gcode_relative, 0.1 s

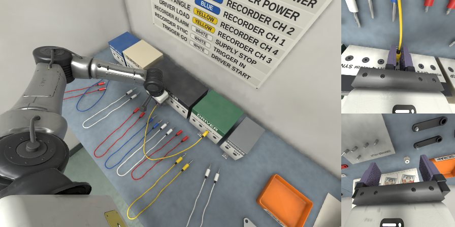R 355 -446 957, 0 0 -100, 0 100 0, 94. L 420 394 878, 9 1 -100, -9 100 0, 14. Base. Head 50 62. Camera 201 49 1512, 30 36 -88, 77 -64 0

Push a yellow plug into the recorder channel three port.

T2 G91 G1 X0.0 Y0.0 Z0.0 A0.0 B0.0 C0.0 S27.3
